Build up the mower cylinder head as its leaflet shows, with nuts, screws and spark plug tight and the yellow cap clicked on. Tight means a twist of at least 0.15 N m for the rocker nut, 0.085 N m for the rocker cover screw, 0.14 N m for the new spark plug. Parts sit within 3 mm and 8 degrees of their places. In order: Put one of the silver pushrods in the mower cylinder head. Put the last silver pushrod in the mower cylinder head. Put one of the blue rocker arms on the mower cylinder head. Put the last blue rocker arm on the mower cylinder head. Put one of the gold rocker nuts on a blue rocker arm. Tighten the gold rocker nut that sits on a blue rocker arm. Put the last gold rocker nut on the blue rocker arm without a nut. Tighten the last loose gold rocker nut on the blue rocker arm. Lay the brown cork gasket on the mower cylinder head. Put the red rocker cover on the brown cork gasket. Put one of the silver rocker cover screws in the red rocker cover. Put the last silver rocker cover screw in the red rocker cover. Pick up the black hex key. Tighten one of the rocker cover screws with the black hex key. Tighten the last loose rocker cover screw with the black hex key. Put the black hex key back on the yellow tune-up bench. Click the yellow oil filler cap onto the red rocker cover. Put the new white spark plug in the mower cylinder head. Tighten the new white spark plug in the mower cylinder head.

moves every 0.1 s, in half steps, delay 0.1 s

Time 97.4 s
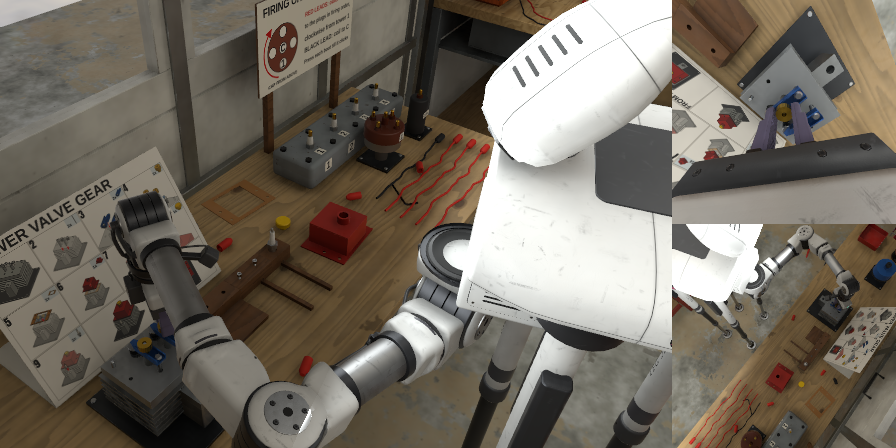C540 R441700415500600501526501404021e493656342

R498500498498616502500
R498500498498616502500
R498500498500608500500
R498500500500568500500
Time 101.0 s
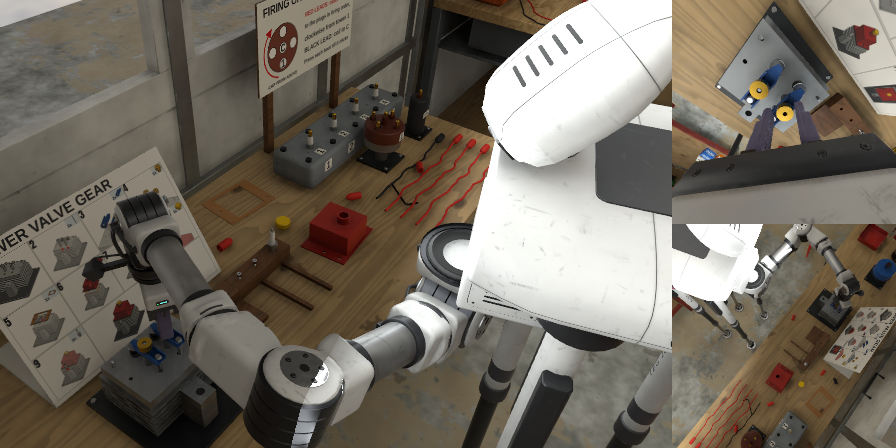C540 R441700415500600500441500581030e496643343

R500500500500386500500e498502502
R500500500500384500500
R500502500500384500500e504484504
R500500498500392500500
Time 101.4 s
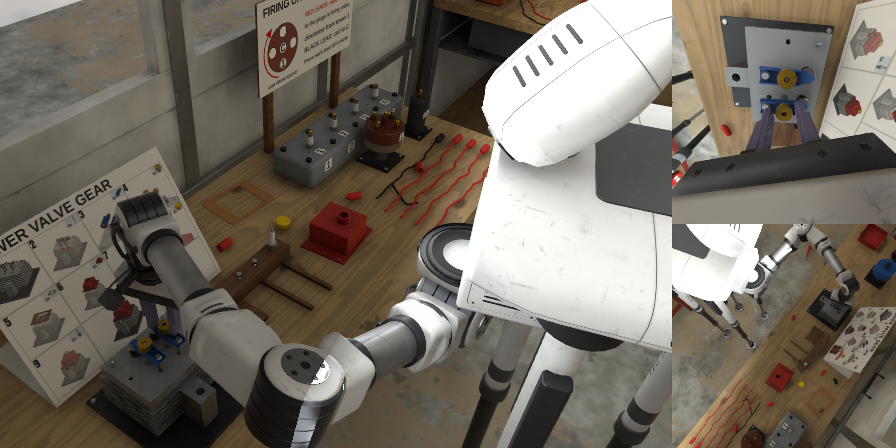C540 R440701415500600500400500508030e497640344

R500500500500432500500
hold
hold
hold
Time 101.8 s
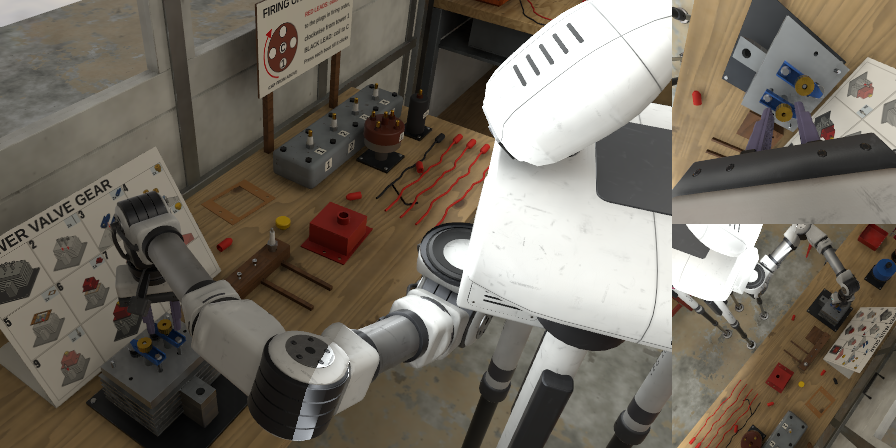C540 R440701415500600500402500478030e498638345

R500500500500500500482
hold
hold
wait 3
R498500500500508500500
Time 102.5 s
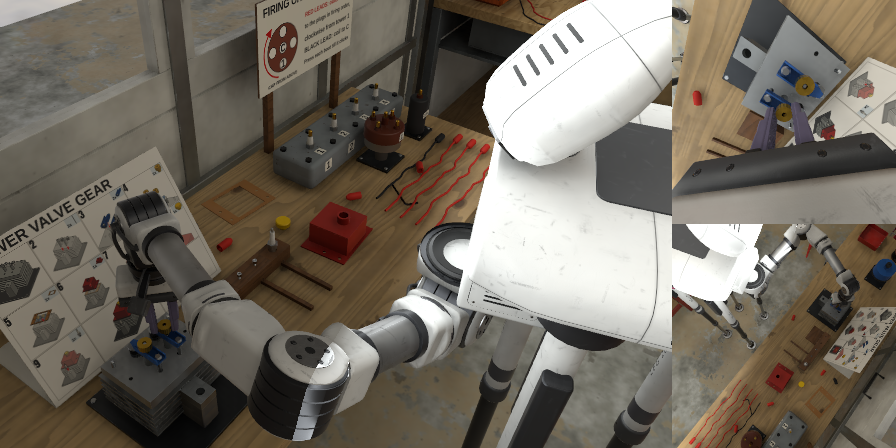C540 R440701415500600500402500478021e498638345

R498500500500548500500
R498500500500592500500
R500500500500612500500
R500500500500614500500
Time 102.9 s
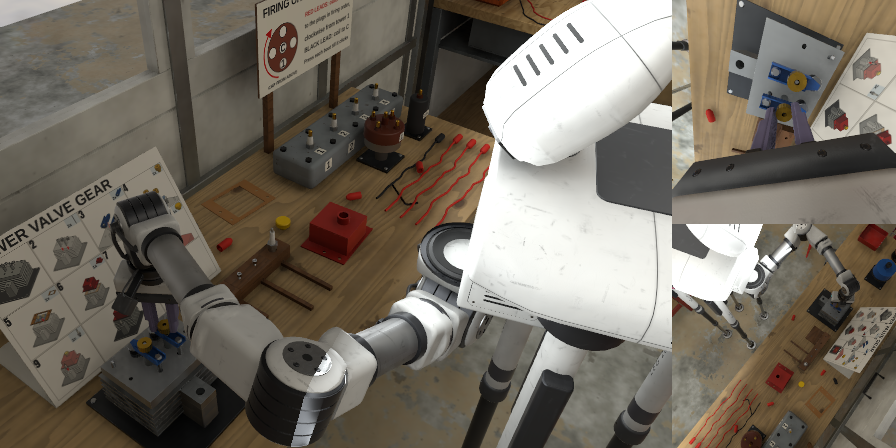C540 R440701415500600500403500524021e496642343

R500500500500614500500e490538493
R502500500500616500500
R502500500500616500500
R502498500500614500500
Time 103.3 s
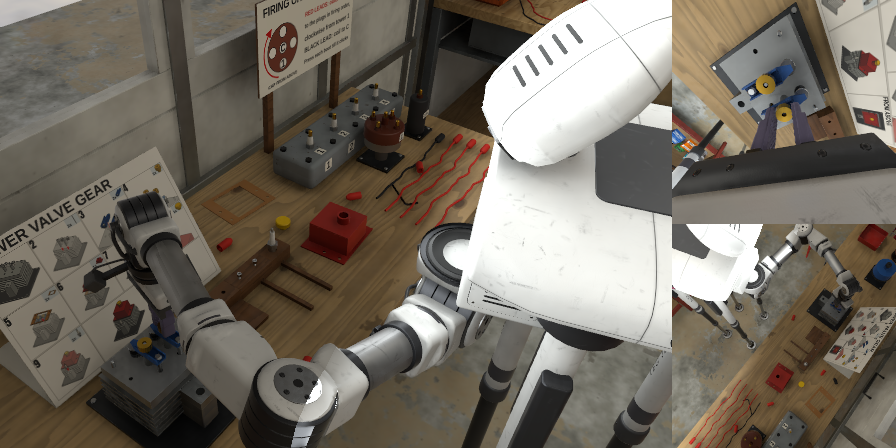C540 R440701415500600500455500589021e494650342

R502498498500614498500
R502500498500616498500
R502498498500616500500
R502498498500614500500
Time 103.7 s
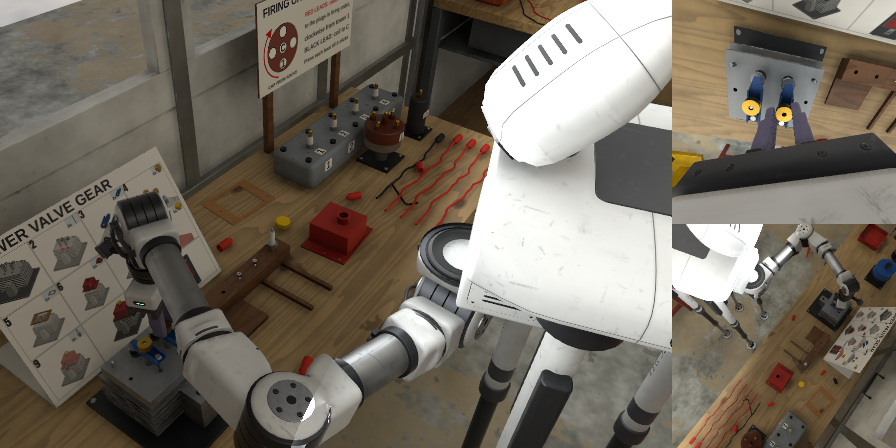C540 R441701415500600500538500592021e493655342

R502498498500614500500e500502500
R502498498498616500500e502492500
R502498496498616500500
R502498496498616500500
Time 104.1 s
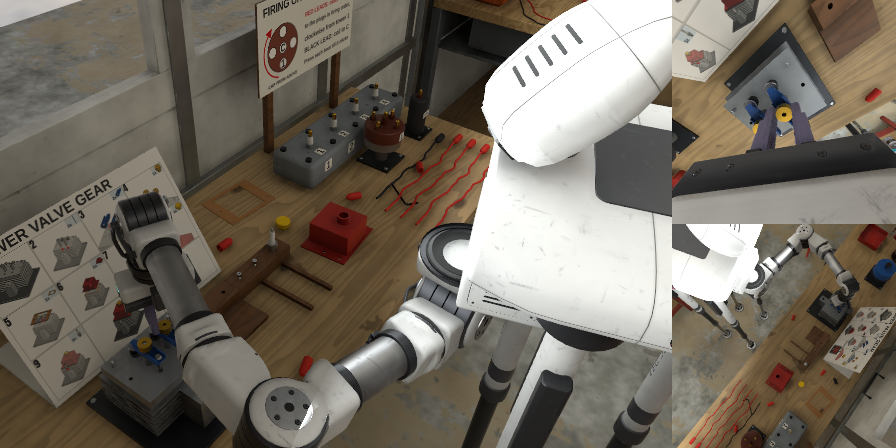C540 R441701415499600500598501520021e493656342

R500500496500614500500e502492500
R500500496500614500500
R500500496498614500500
R500500496498616500500e498502502
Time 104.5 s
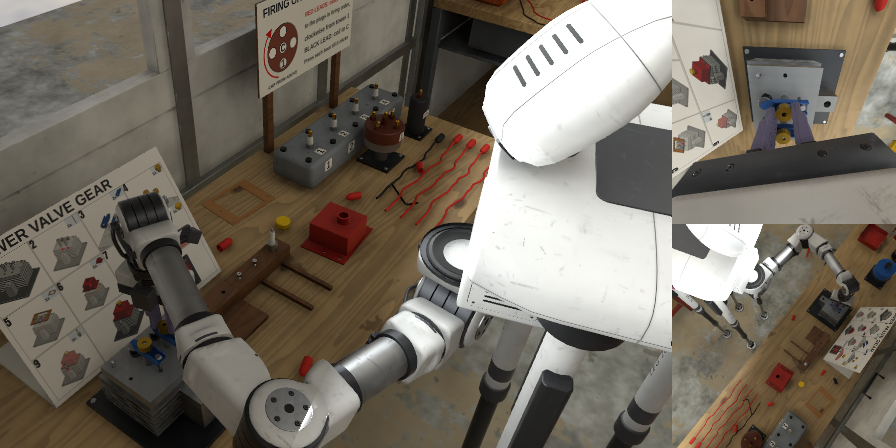C540 R441701415500600501585501448021e492658342

R498500496500616500500e504482500
R498500496500614502500
R498500498500614502500
R498500498500616500500e496506504
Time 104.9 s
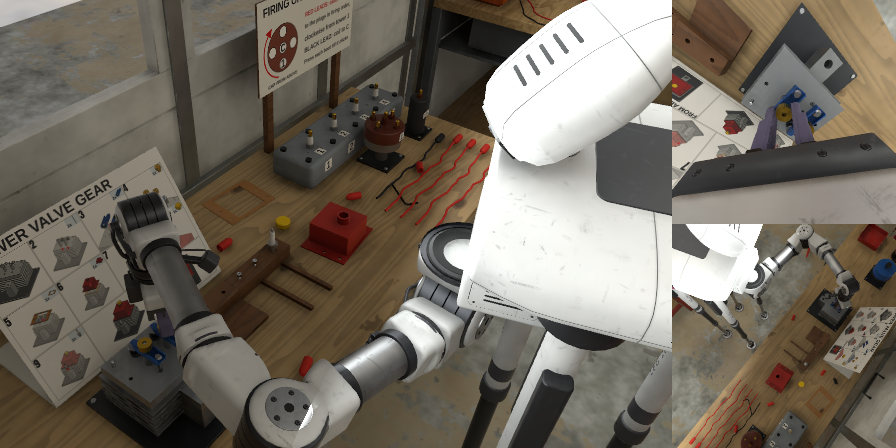C540 R441701415500600501516501401021e492658342

R498500498500616500500e504484500
R496500498500606502500
R496500498500566502500
R496500500500524502500
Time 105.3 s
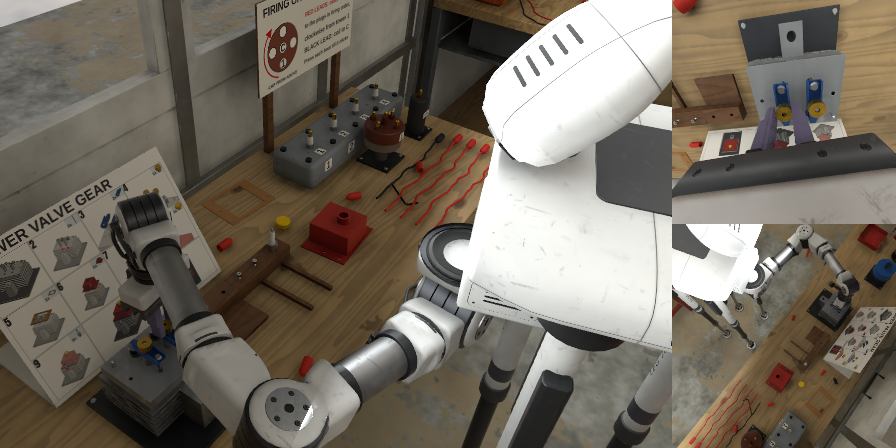C540 R441701415500600500440501420021e493657342

hold
hold
R500500500500500500500
hold
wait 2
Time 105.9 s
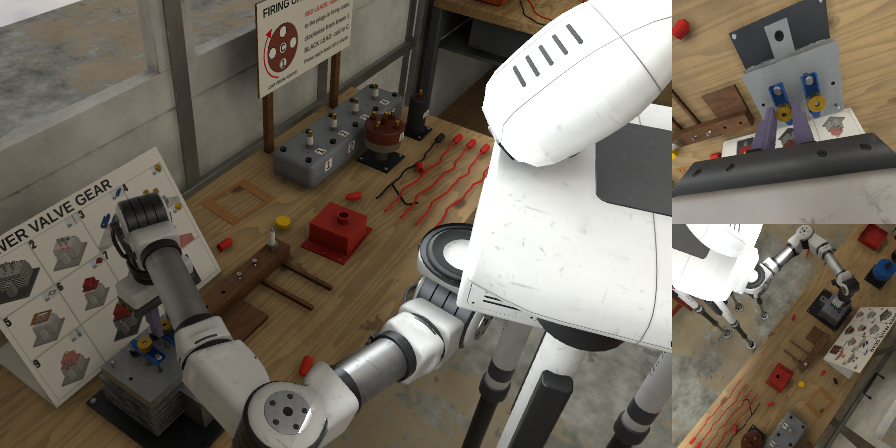C540 R441701415500600500436501423021e493657342

R500500500500500500515
R500500500500500500509
hold
hold
hold
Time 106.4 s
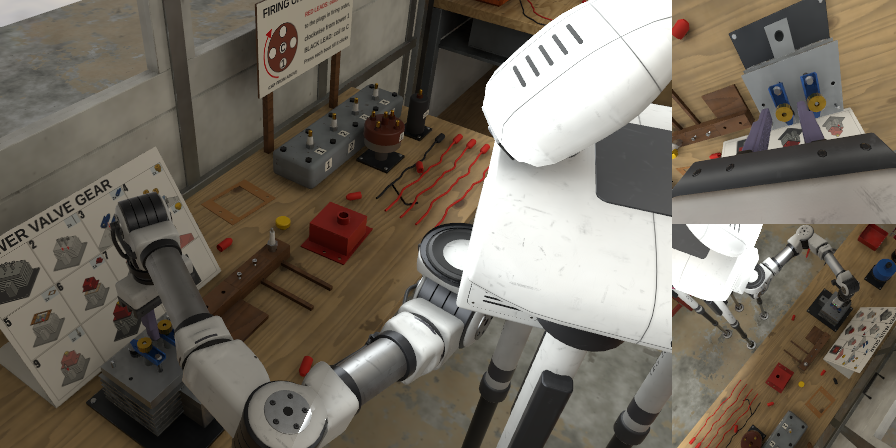C540 R441701415500600500436501423036e493657342

hold
R500500500500496500500
R498500500500460500500
R498500500500414500500
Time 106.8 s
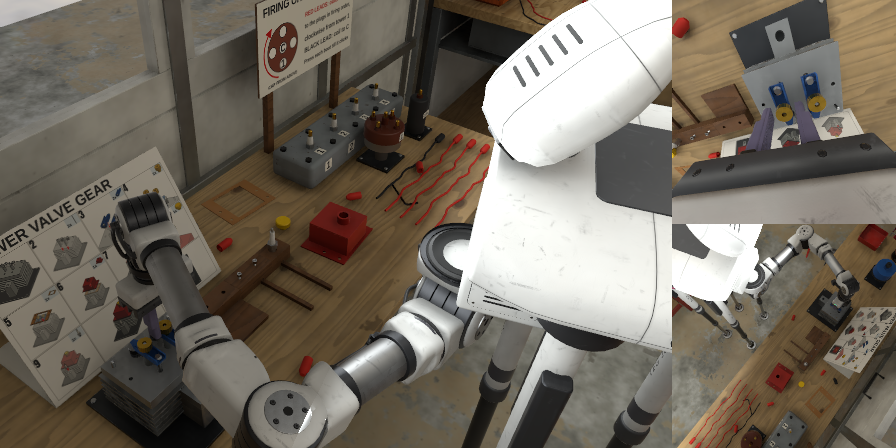C540 R440701415500600500446500416030e493656342

R498498500500390500500
R500498500500386500500
R500500500500384500500
R500502500500384500500
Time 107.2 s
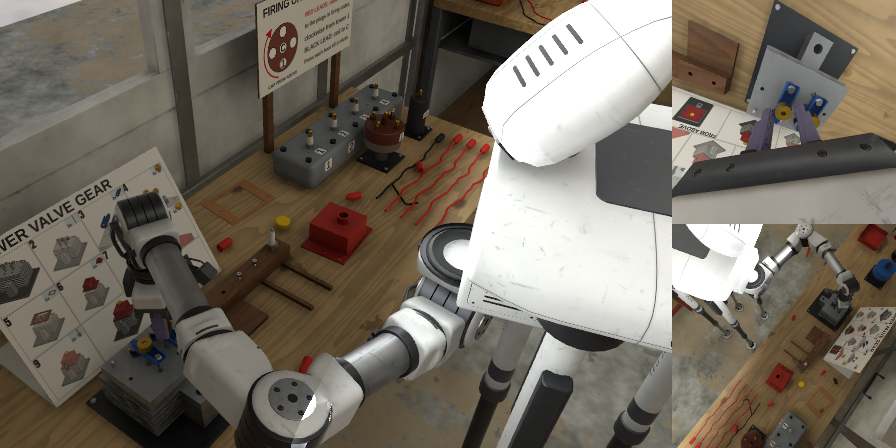C540 R440701414500600500527500404030e494651342

R500500500500386500500
R500500500500386500500
R500500500500384500500
R500500498500384500500
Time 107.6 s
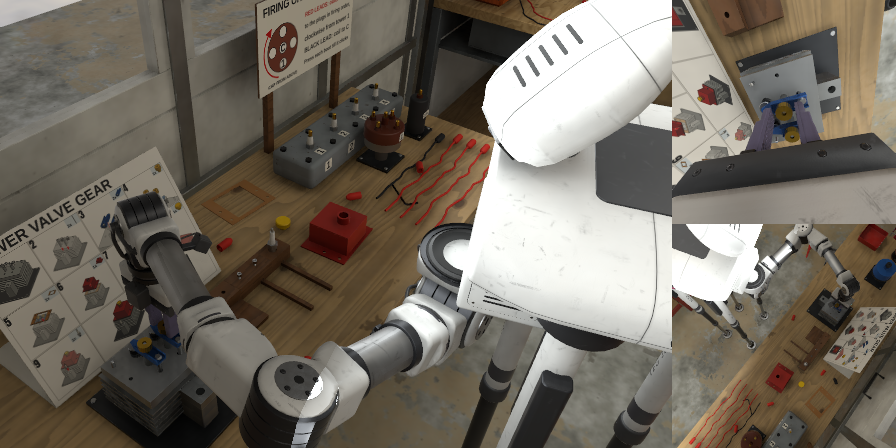C540 R441701414500600500595500468030e496645343

R500500498500384500500e506482502
R500498500500384500500e502496500
R500500500500386500500e502496500
R500500500500386502500e500506498
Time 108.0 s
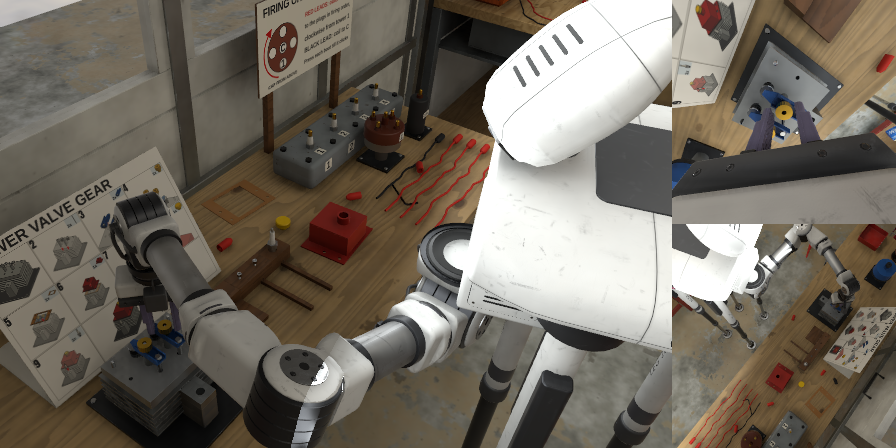C540 R441701414500600500591500542030e496642344

R500500500500384502500
R500500502500384500500e498502500
R500498502500386500500e498502500
R500500500500386500500e502492502
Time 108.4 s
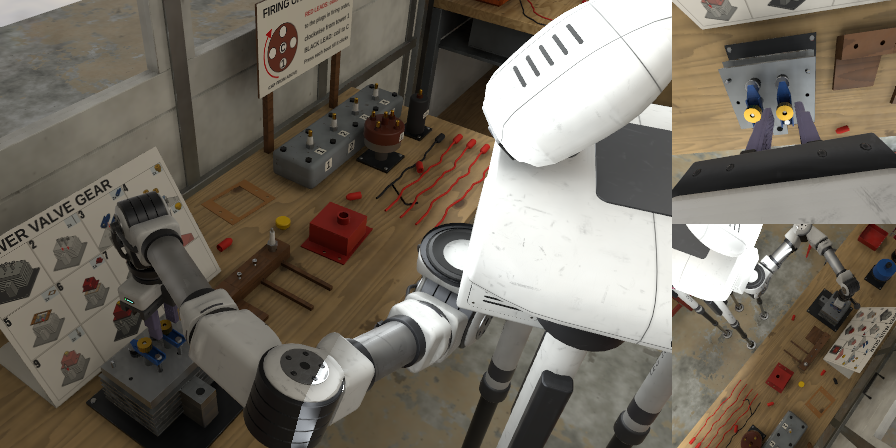C540 R441701415500600500527500596030e496642344

R500500498500384500500e500504498
R500500498500384500500
R500500500500384500500e498508498
R500500500500384500500e498506500
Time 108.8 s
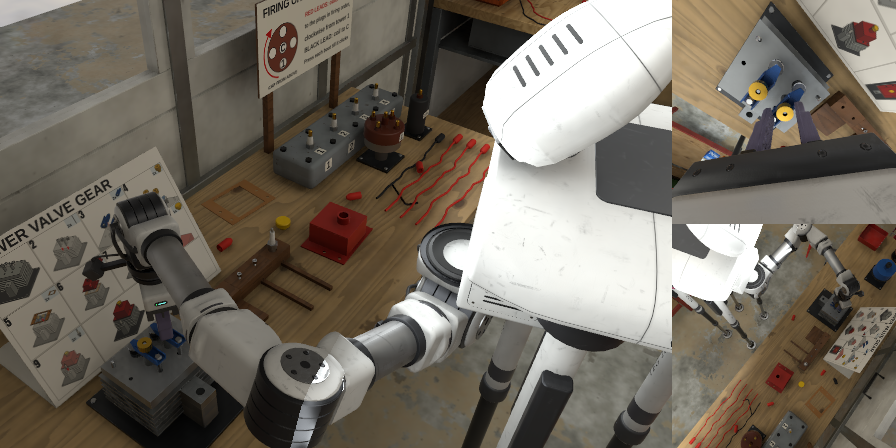C540 R441701415500600500444500583030e496642343

R500500500500386500500e502494502
R500500500500386500500e500500500
R500500500500384500500
R500502500500388500500e506480504
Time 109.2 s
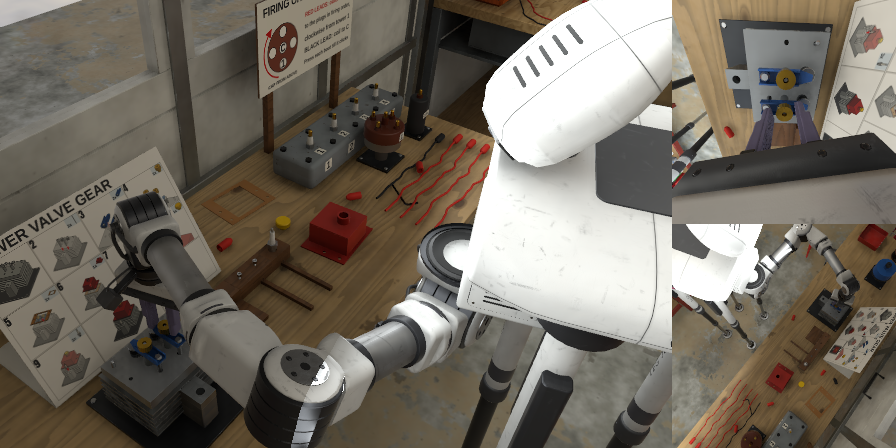C540 R440701415500600500400500501030e497641344

R500500500500424500500
R500500500500468500500
hold
R500500500
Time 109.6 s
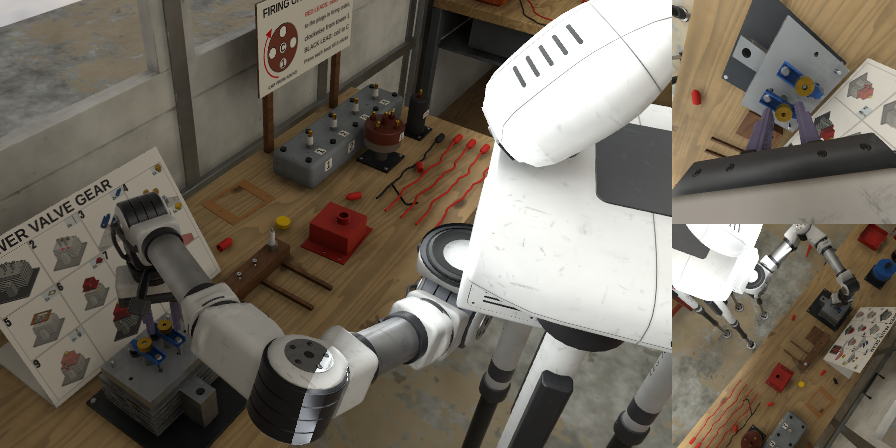C540 R440701414500600500403500476030e497639344

R500500500500502500482
hold
hold
hold
hold
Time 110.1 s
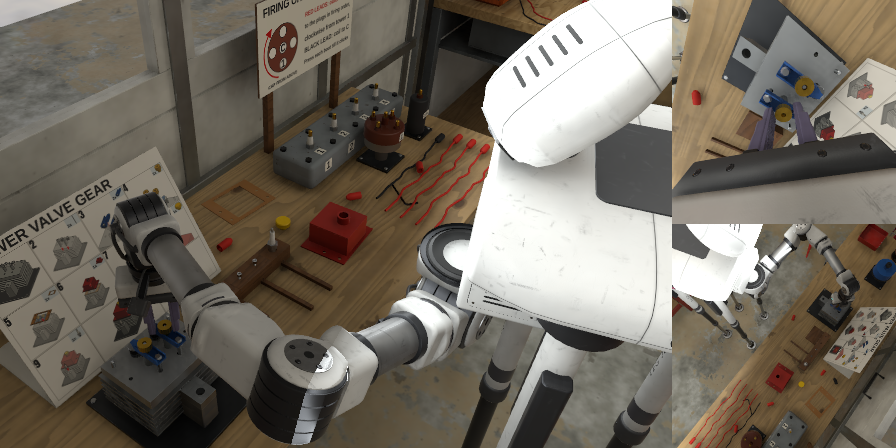C540 R440701415500600500403500477022e497639344

hold
R498500500500502500500
R498500500500538500500
R498500500500586500500
R498500500500610500500
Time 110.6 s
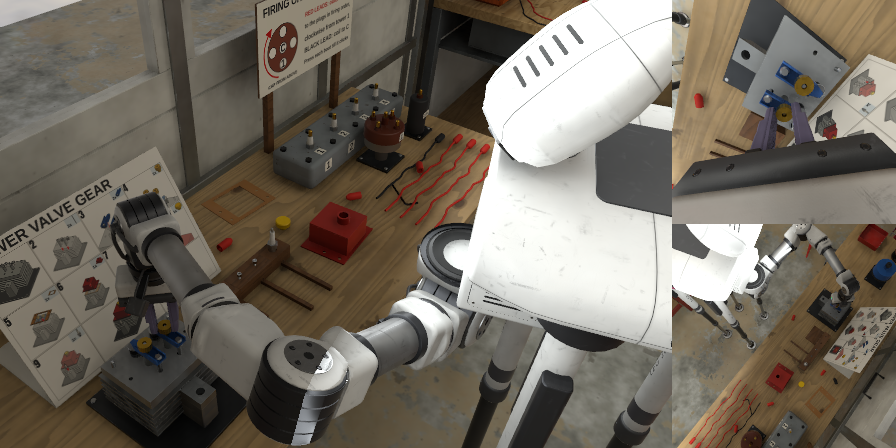C540 R440701415500600500400500508022e497641344

R500500500500614500500
R500500500500614500500
R500500500500616500500e490538493
R502500500500616500500
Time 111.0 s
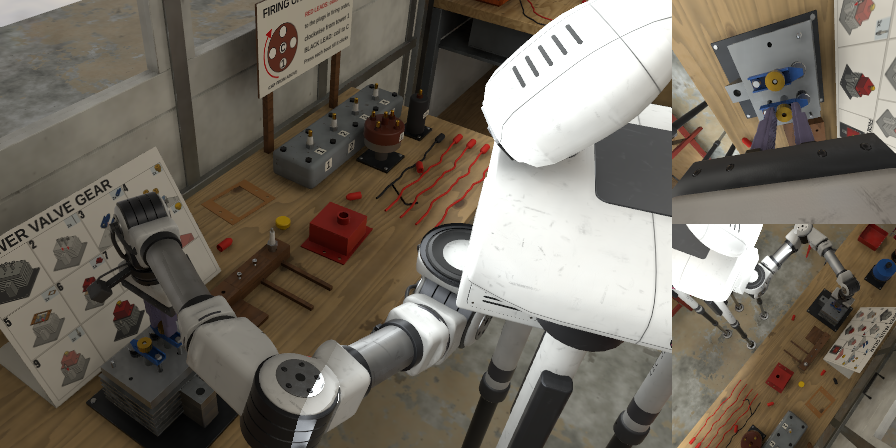C540 R440701415500600500433500574022e495649343

R502498500500616500500
R502498500500616500500
R502498498500616500500
R502498498500616500500
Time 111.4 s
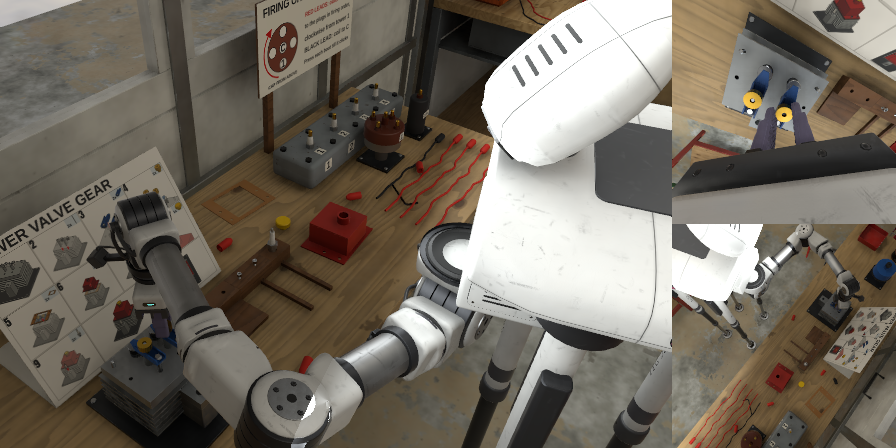C540 R440701415500600500513500599022e493654342

R502500498500616500500
R502500496500614500500e502496500
R502500496498614500500
R502500496498616500500
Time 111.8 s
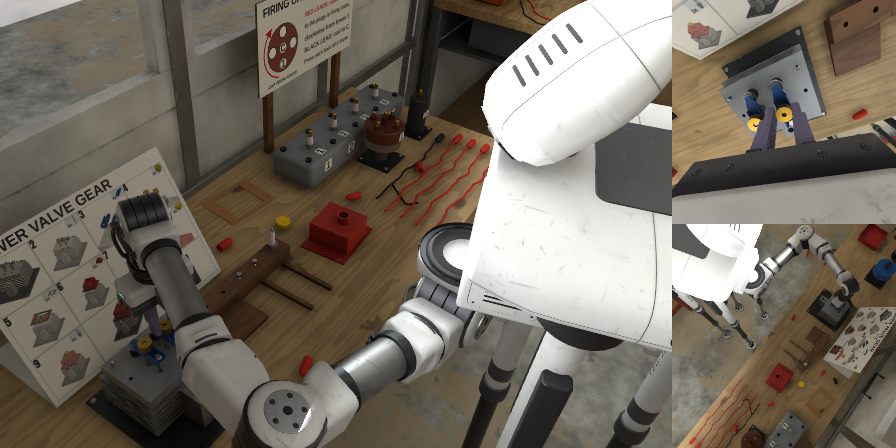C540 R441701415499600500584500554022e493656342

R500500494498616500500e498502502
R500500494498616500500e504484500
R498500494498614500500
R498500494498614500500
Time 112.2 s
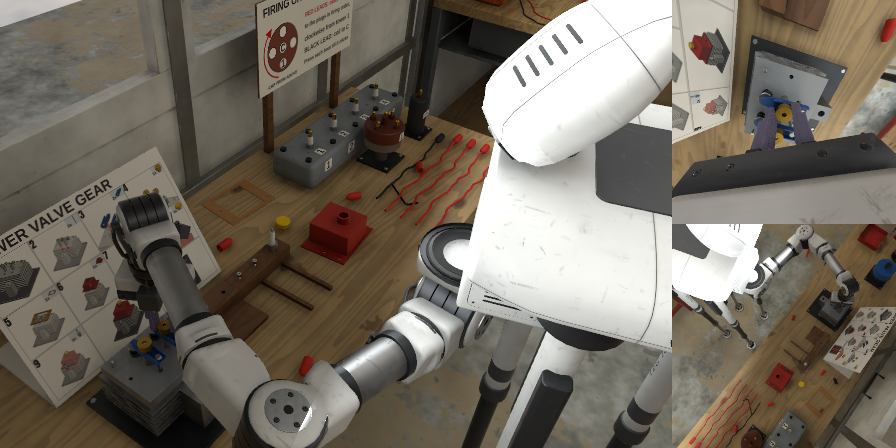C540 R441701415500600501596501471022e493657342

R498500496498616500500e498504500
R496500496498616500500e504486498
R496500496498614502500
R496500496500614502500
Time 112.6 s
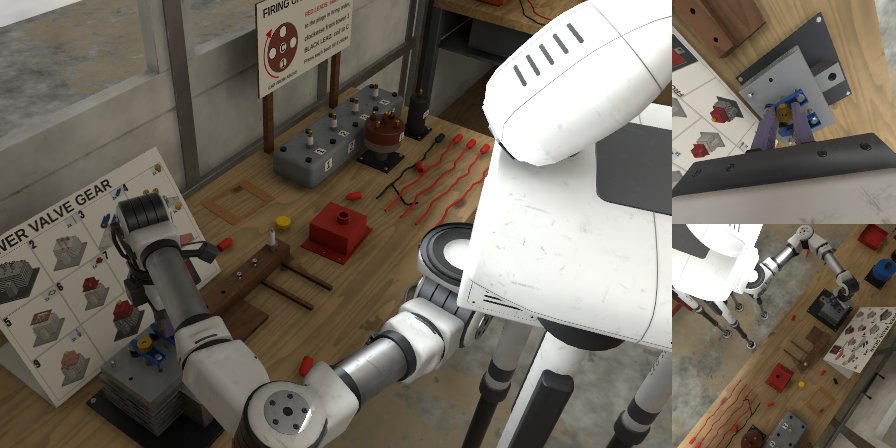C540 R441701415500600501540501408022e493657342

R496500498500616502500e502492500
R496500498500616502500e504482500
R496500498500612502500
R496500500500576502500
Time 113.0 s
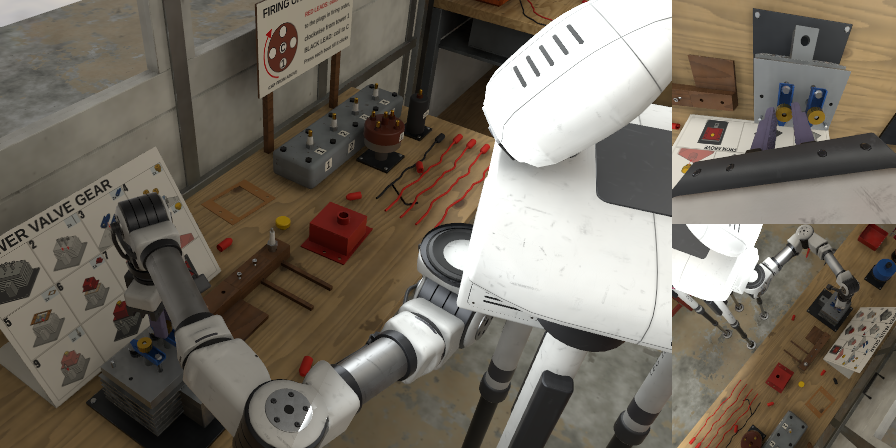C540 R441701415500600500456501410022e493657342

R496500500500530502500
hold
hold
R500500500500500500500
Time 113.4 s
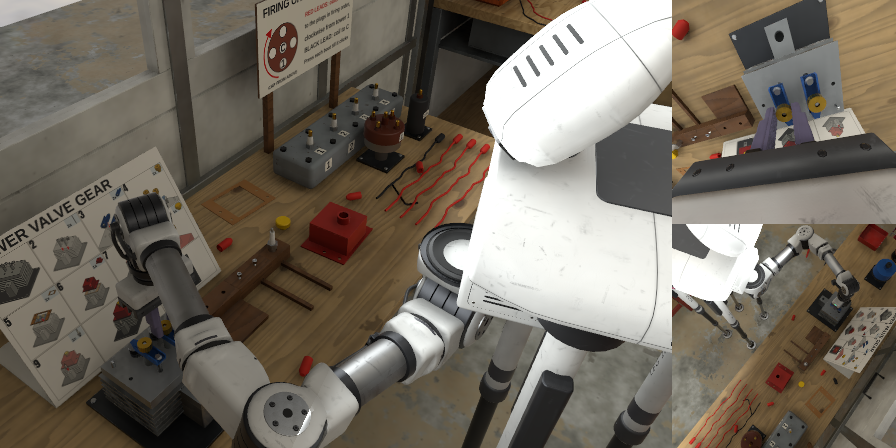C540 R441701415501600500436501423022e492658342

hold
hold
hold
R500500500500500500514
R500500500500500500508
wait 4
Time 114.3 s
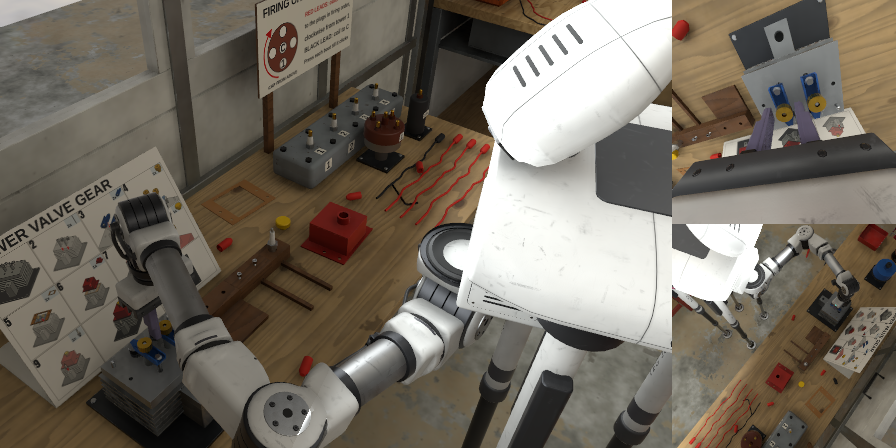C540 R441701415501600500436501423030e492658342

R500500500500488500500
R498500500500446500500
R498500500500406500500
R498498500500388502500
